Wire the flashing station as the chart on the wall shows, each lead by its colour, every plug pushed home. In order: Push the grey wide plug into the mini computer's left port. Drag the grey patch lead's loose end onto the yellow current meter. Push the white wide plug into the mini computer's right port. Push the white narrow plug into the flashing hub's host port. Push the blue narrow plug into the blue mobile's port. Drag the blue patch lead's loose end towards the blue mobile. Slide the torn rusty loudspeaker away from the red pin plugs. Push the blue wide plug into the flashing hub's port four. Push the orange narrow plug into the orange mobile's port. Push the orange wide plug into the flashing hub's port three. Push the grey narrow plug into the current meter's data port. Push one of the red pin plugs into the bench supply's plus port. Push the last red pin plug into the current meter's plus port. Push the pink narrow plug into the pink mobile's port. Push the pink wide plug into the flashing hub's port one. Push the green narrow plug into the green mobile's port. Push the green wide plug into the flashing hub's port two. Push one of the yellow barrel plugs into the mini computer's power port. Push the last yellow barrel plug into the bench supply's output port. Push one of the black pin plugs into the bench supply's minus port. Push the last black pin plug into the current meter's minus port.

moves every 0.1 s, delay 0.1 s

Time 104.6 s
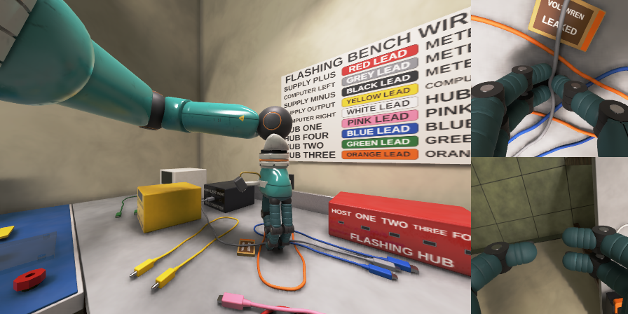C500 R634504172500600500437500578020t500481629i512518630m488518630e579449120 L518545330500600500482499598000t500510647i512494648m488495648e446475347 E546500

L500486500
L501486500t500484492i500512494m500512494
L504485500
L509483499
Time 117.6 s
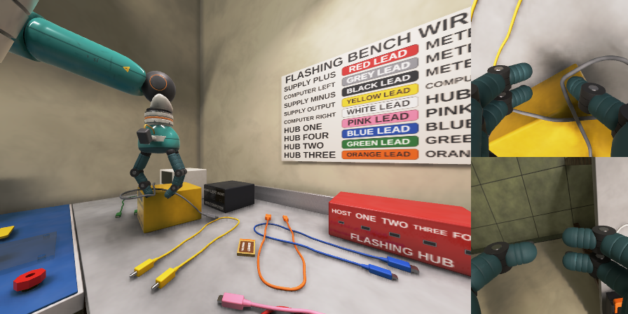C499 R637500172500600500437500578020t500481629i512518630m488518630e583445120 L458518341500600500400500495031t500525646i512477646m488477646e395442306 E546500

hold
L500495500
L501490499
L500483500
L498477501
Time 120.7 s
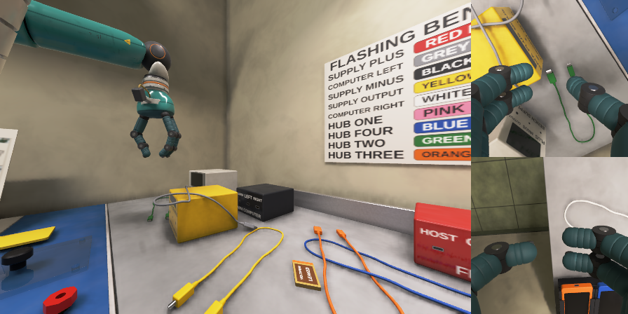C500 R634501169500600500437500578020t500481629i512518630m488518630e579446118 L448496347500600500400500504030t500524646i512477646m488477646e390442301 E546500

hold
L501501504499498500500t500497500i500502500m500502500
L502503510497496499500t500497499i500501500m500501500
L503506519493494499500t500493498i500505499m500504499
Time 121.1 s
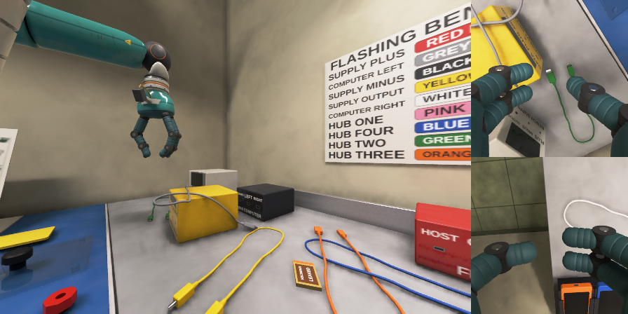C500 R634501169500600500437500578020t500481629i512518630m488518630e579446117 L448496348500600500400500503030t500524646i512478646m488477646e390442302 E546500

L504508526491491499500t500498500i500501500m500501500
L505510530490489498500t500495499i500504499m500504499
L505510531489489498500t500500501i500501500m500501500
L504510532488489498500t500502501i500500501m500501501
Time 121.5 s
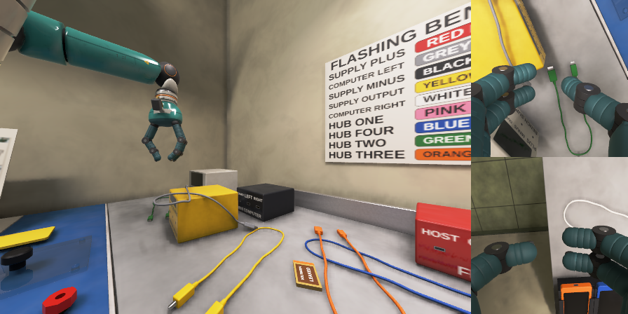C500 R634501169500600500437500578020t500481629i512518630m488518630e579446117 L450499358503599487400502490022t500519645i512480646m488479646e396444312 E546500

L504510532489488498500
L505509530490489499500
L505507527491490499500
L504505521494493499500
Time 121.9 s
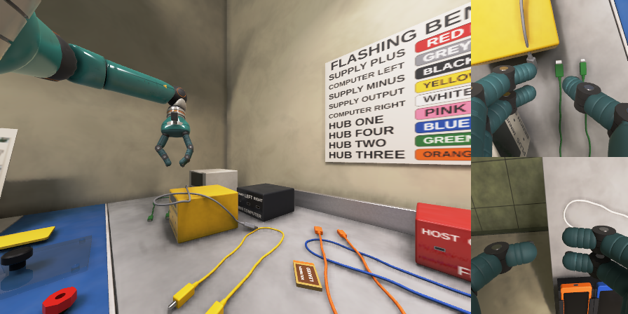C500 R634501169500600500437500578020t500481629i512518630m488518630e579446117 L453503373510594469404501471024t500521646i512480647m488480647e410452328 E546500

L502504513496495500500
hold
hold
L500500500
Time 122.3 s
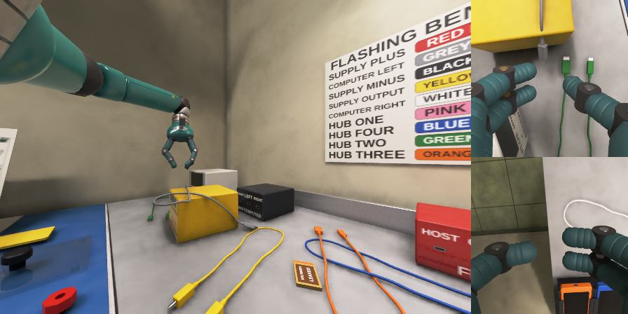C500 R634501169500600500437500578020t500481629i512518630m488518630e579446117 L454505377513592464406499465024t500521646i512480647m488480647e413454331 E546500

hold
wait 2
E494500
E475500
E448500
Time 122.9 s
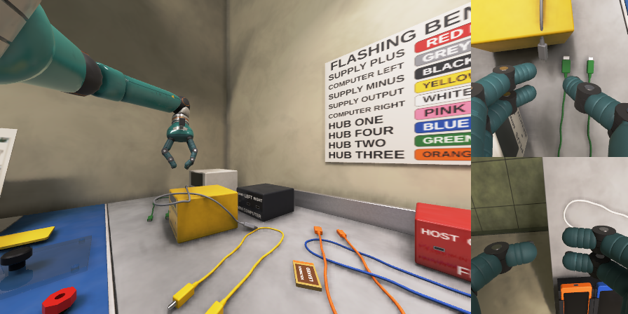C500 R634501169500600500437500578020t500481629i512518630m488518630e580446117 L453505377513593465406500465024t500521646i512480647m488480647e413454331 E545500

E417500
E388500
E364500
E349500
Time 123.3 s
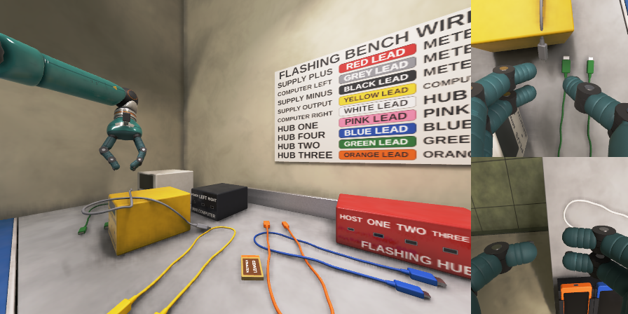C500 R643504208500600500420500560020t500481629i512518630m488518630e603449145 L417509366521593469418500443024t500521646i512480647m488480647e389458311 E528500

E341500
E343500
E354500
E373500
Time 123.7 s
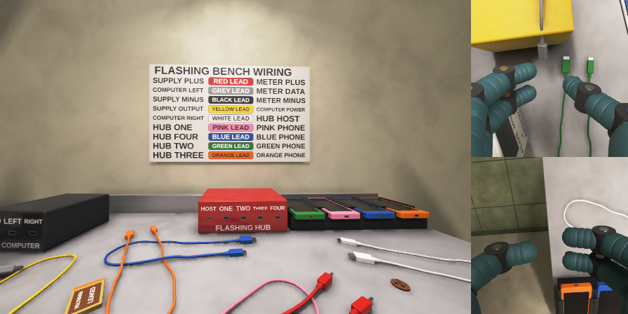C500 R629505298500600500400500500020t500481629i512518630m488518630e635450224 L353509288535593488468500405024t500521646i512480647m488480647e364459228 E489500

E399500
E430500
hold
hold
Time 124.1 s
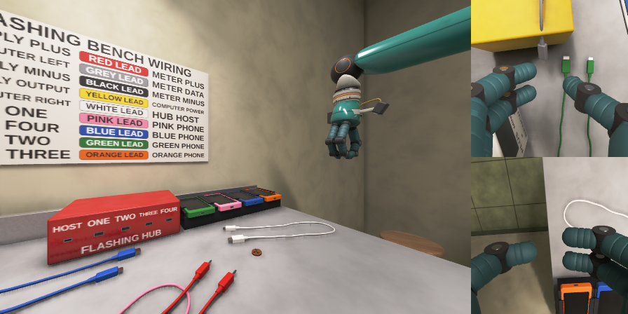C500 R572502355500600500415500448020t500481629i512518630m488518630e616447295 L342506203537593508523500403024t500521646i512480647m488480647e383455157 E461500

hold
hold
hold
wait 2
R496501499500498500500 L501499500500501500500
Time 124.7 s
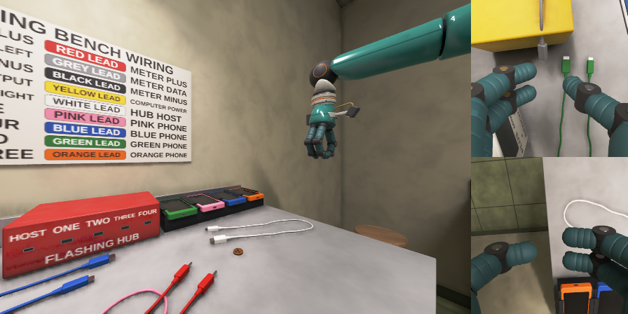C500 R562504361500600500420500440020t500481629i512518630m488518630e611449306 L347508188536593511532500405024t500521646i512480647m488480647e392458146 E458500

R491503498500495500500 L502497501500502501500
R484506496500490501500 L505495502500503503500
R478509495500486501500 L508494502500504505500
R472510494500484501500 L511492502500506506500
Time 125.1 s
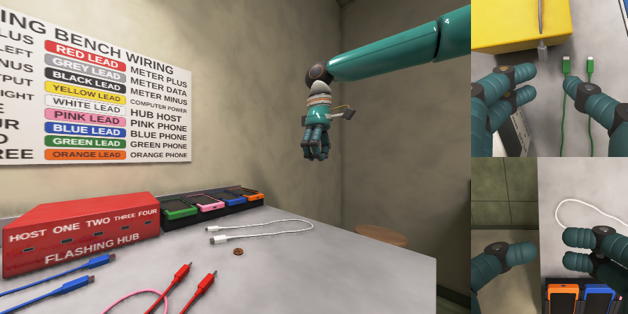C500 R556506360499600500427499432020t500481629i512518630m488518630e610449307 L349507189533594510528500404024t500521646i512480647m488480647e393457145 E458500

R469511495500483501500 L513490504499508506500
R468511494500482501500 L513490505499508507500
R469511493501482501500 L513491504499508508500
R471510492501483501500 L513490504500508507500
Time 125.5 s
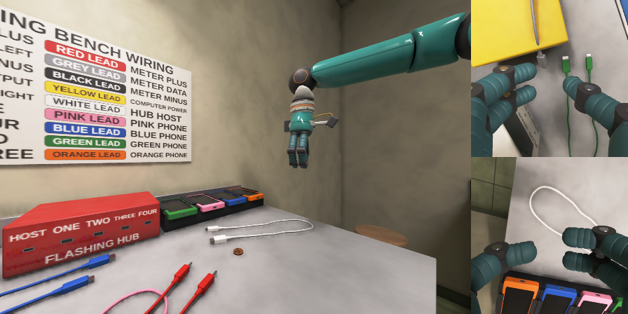C500 R543511357498600500448499415020t500481629i512518630m488518630e606451314 L354503191524597506517501401024t500521646i512480647m488480647e397454141 E458500

R472510492500483501500 L513490504500509507500
R472511493500483501500 L513490505499509507500
R471511493500483501500 L514491505499508507500
R471510492500483501500 L514491503500508507500
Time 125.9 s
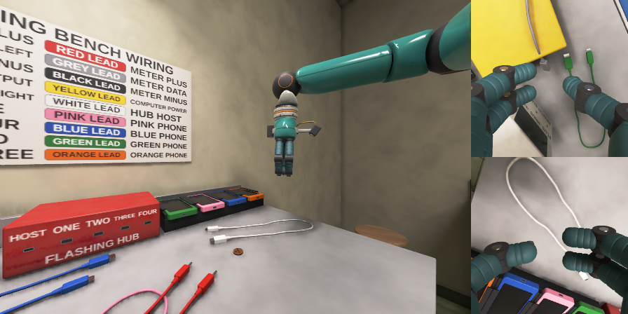C500 R530515354497600500471499404020t500481629i512518630m488518630e600453321 L359499192513599502504501400024t500521646i512480647m488480647e401451137 E458500

R471510491500482501500 L514490503500509507500
R472510492501482501500 L514491503500508507500e507500492
R471510493501483501500 L514492505500508507500e507500492
R471510492500483501500 L515494505500509507500
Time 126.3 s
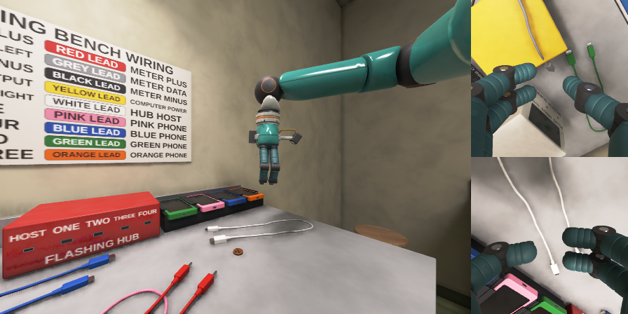C500 R516521350496600499502500400020t500481629i512518630m488518630e590457330 L366494194500600501489501401024t500521646i512480647m488480647e406450132 E458500

R471510491500483501500 L516497505501509507500
R472513490500484501500 L516497505502508507500
R473516489500484501500 L516496506502508506500
R476522489500485502500e480509511 L516496506502509506500
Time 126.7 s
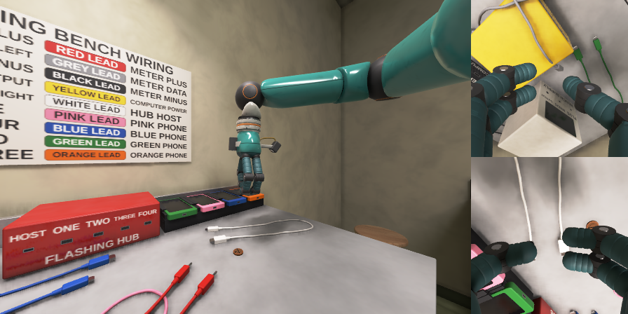C500 R503526345496600498527499404020t500481629i512518630m488518630e580462337 L373493197490599503476500403024t500521646i512480647m488480647e411448128 E458500

R477527489500486502500e481509510 L516497505502508506500
R481530487500487502500e483511508 L514498503501507505500e508502493
R485529486500489502500 L511498503501506504500
R489521489501492502500 L508498502501504503500
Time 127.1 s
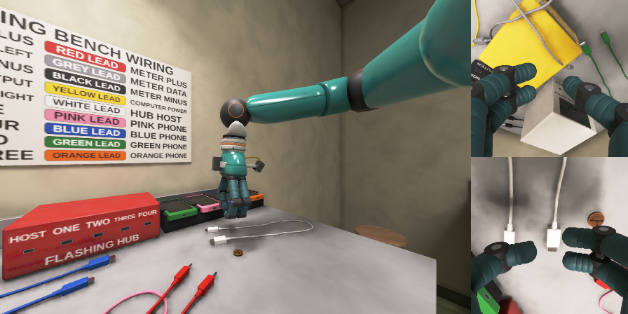C500 R496538341494600497543500410020t500481629i512518630m488518630e574465340 L378492198483598506466500406024t500521646i512480647m488480647e414448126 E458500

R493513494501495502500 L505498501501502502500
R497507497 L503500501
hold
hold
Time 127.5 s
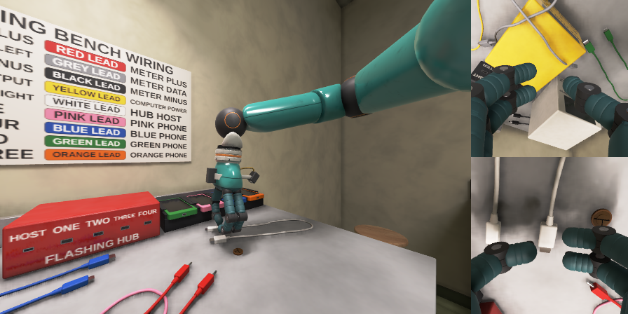C500 R493542338492600497549502413020t500481629i512518630m488518630e571468342 L380491199480598507464500407024t500521646i512480647m488480647e415448125 E458500

hold
hold
R500504500500502498500t500497500i500503500m500503500
R500508500501504497500
R499510501501505496500
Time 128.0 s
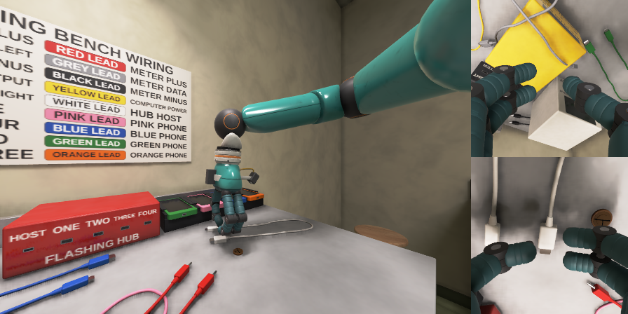C500 R493543338494600498547501412022t500480630i512519630m488519630e570469342 L380491199480598507464500407024t500521646i512480647m488480647e415448125 E458500

R499511501501505495500
R500510501501504496500
R500508501501502497500
R500506500
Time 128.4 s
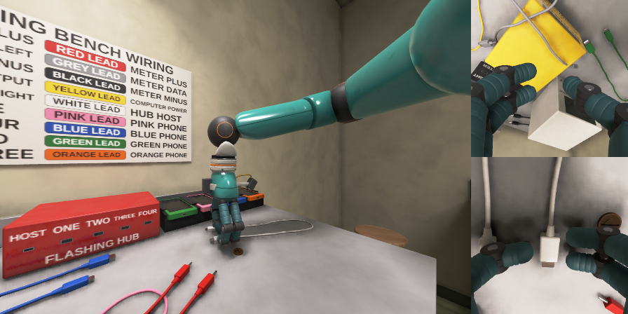C500 R493548339499600499542500409026t500478630i512521631m488521631e566471343 L380491199481598507464500407024t500521646i512480647m488480647e415448125 E458500

R500505499
R500504500500501500500
R500503500
hold
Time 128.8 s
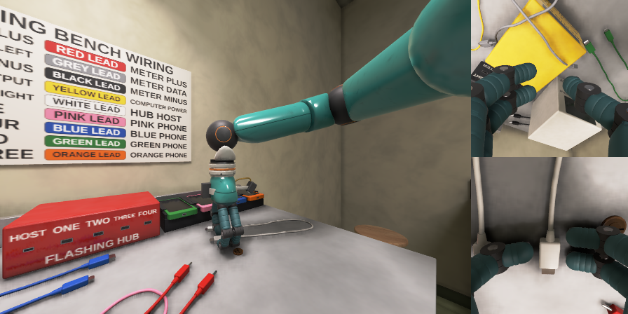C500 R493550339500600500541500409026t500478629i512521630m488521630e565472343 L380491199481598507464500407024t500521646i512480647m488480647e415448125 E458500

hold
Rt500506500i500495500m500495500
hold
hold
Rt500503500i500495500m500495500
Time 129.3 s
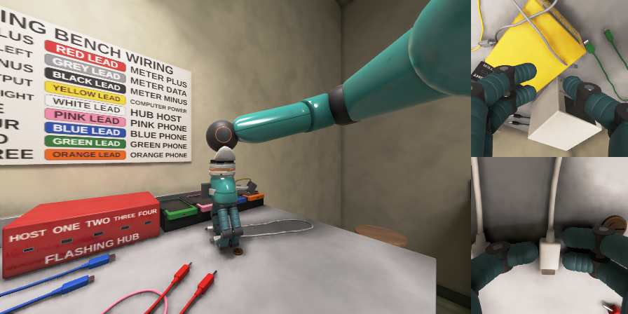C500 R493550339500600500541500409016t500483629i512517630m488517630e565472343 L380491199481598507464500407024t500521646i512480647m488480647e415448125 E458500

Ri500495500m500495500
Rt500497500
Rt500499500i500499500m500499500
Rt500503498i500499499m500499499
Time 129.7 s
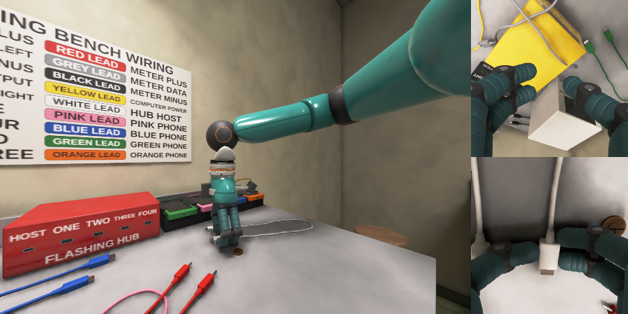C500 R493550339500600500541499409014t500483629i512514631m488513630e565472343 L380491199480598507464500407024t500521646i512480647m488480647e415448125 E458500

Rt500507497i500497498m500497498
Rt500507496i500496497m500496497
Rt500507497i500494498m500494498
Rm500494498
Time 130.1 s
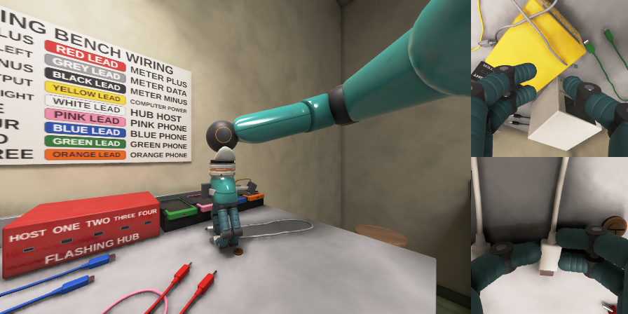C500 R493550339500600500541500409011t500485628i512513629m488514630e565472343 L380491199481598507464500407024t500521646i512480647m488480647e415448125 E458500

R500499500
R500497500t500507497i500495498m500493498
R500494499m500493497
R501492500
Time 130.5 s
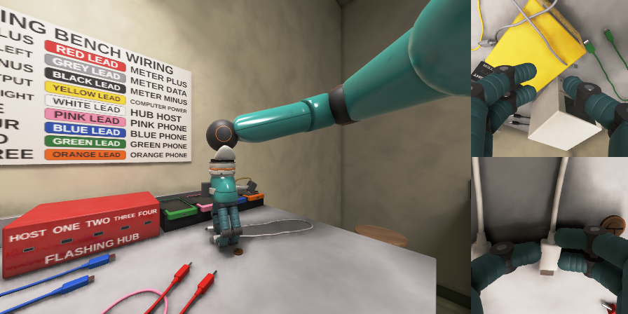C500 R493549339500600500541500409010t500485629i512512630m488513631e565472343 L380491199481598507464500407024t500521646i512480647m488480647e415448125 E458500

R501491501
R500490500
R500491500
hold
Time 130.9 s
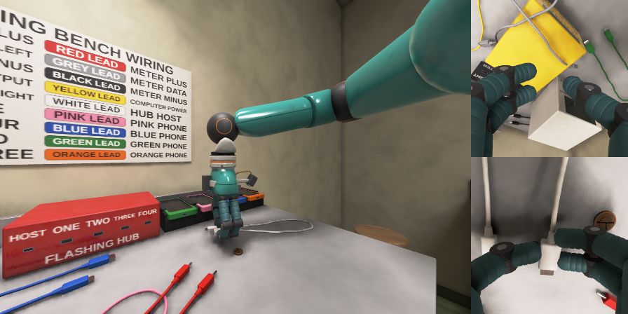C500 R493545339500600500541500409010t500485629i512512630m488513631e566471343 L380491199480598507464500407024t500521646i512480647m488480647e415448125 E458500

hold
hold
R498496499
R496491498500502500500
R494484496500504500500
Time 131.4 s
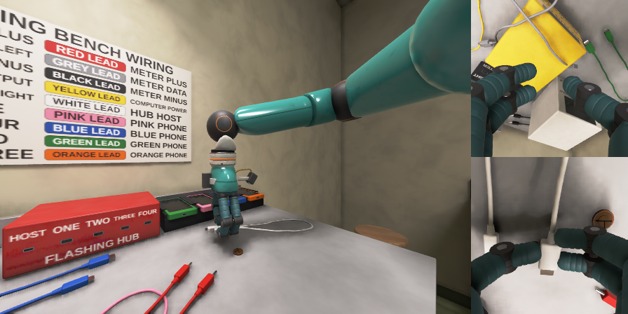C500 R493544339500600500541500409010t500485629i512512630m488513631e566470343 L380491199481598507464500407024t500521646i512480647m488480647e415448125 E458500

R492480495500505500500
R489475494500507500500
R489474493500510500500e490490501
R489478493500512500500e489489501 Le500500500
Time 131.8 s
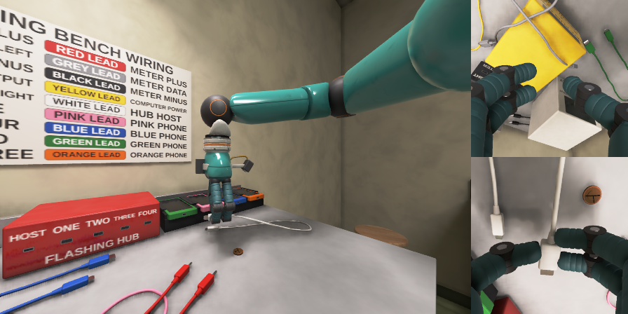C500 R489535337500600500533500406010t500485629i512512630m488513631e563468343 L380491199480598507464500407024t500521646i512480647m488480647e415448125 E458500

R489483493500514500500
R489486493500516500500
R492493491499517499500
R492492492500518500500
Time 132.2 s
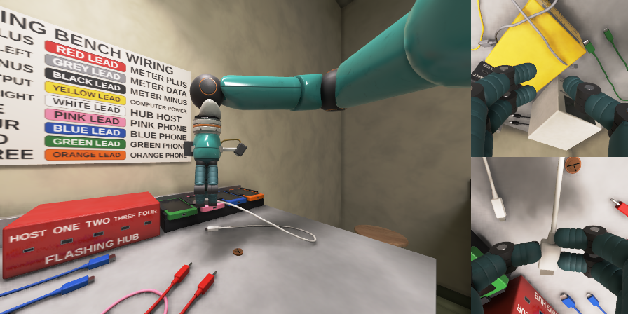C500 R485527333500600500513500401010t500485629i512512630m488513631e559464344 L380491199481598507464500407024t500521646i512480647m488480647e415448125 E458500

R493492492500518500500
R493492492500517500500
R492493492500517500500
R492493492500518500500
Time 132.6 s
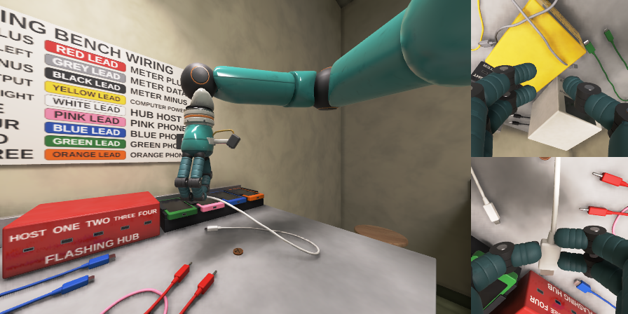C500 R482524330500600500486500401010t500485629i512512630m488513631e555463344 L380491199480598507464500407024t500521646i512480647m488480647e415448125 E458500

R492493493500518500500
R493493493500517500500
R493493493500517500500e491493499
R493493493500515500500
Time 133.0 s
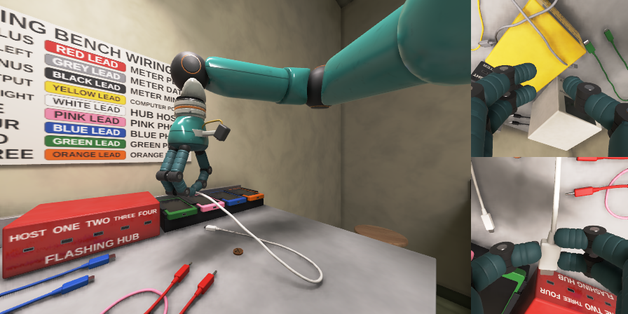C500 R478521326500600500460500408010t500485629i512512630m488513631e551462344 L380491199480598507464500407024t500521646i512480647m488480647e415448125 E458500

R494494494499513500500
R496496496499509500500
R498497498500505500500
R499499499500503500500
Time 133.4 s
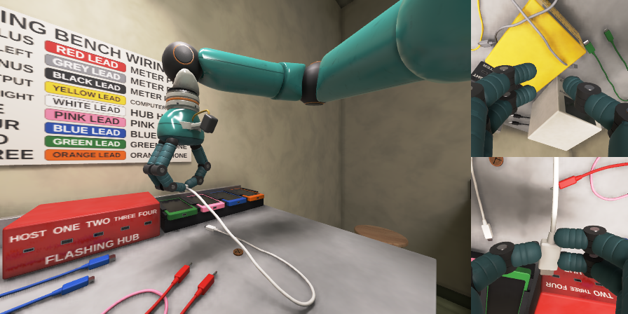C500 R476518324500600499443499418010t500485629i512512630m488513631e548460344 L380491199481598507464500407024t500521646i512480647m488480647e415448125 E458500

R500500500500501500500
hold
R500500500
hold
B500500507
